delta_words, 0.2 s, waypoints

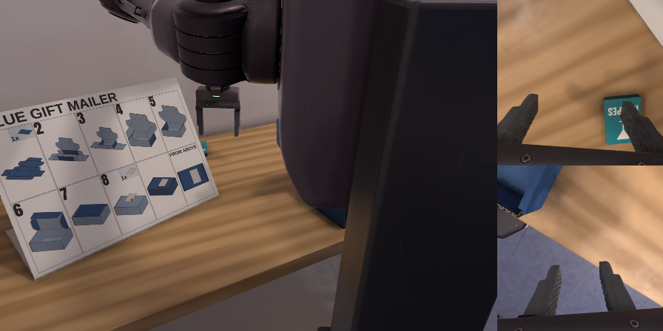R 499 372 823, 0 100 0, 39 0 92, 40. L -80 404 991, 0 100 0, -100 0 8, 88. Base. Camera 498, 0 46 89, 100 -1 0

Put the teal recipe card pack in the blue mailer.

R left 1 tipaway 0 L left 60 down 20 away 40 ccw 12 B500500500
